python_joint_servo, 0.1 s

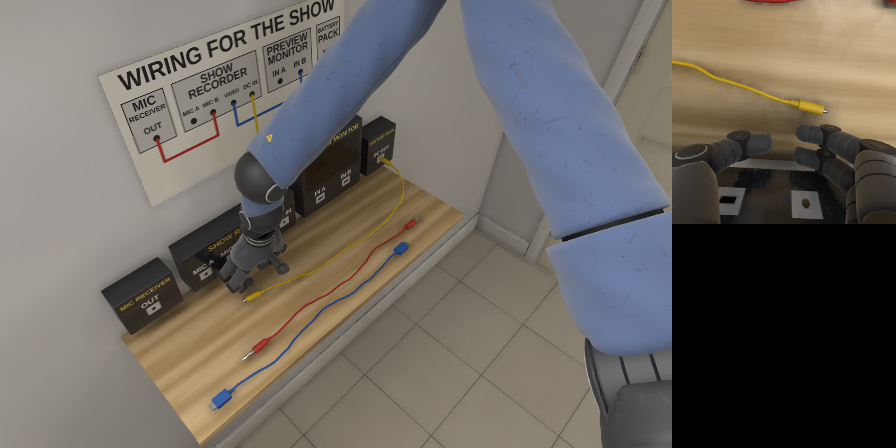R joints -41 133 10 119 -40 -7 85, 690 -524 33, 26 -16 -95, 52 86 0, 24, tips 0 -25 158, 15 22 160, -15 22 160. Torso joints 709. Base. Camera 351 42 850, 17 -67 -72, -97 -25 0
arm.servo_j([-0.716, 2.324, 0.177, 2.069, -0.705, -0.124, 1.478])
arm.gripper.move(0.024)
arm.move_thumb(0.000, -0.025, 0.158)
arm.move_index(0.015, 0.022, 0.160)
arm.move_middle(-0.015, 0.022, 0.160)
torso.move(0.709)
base.move(0.000, 0.000, 0.000)

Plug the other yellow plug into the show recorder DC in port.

arm.servo_j([-0.723, 2.324, 0.179, 2.067, -0.702, -0.127, 1.477])
arm.gripper.move(0.025)
arm.move_thumb(0.000, -0.025, 0.159)
arm.move_index(0.015, 0.023, 0.160)
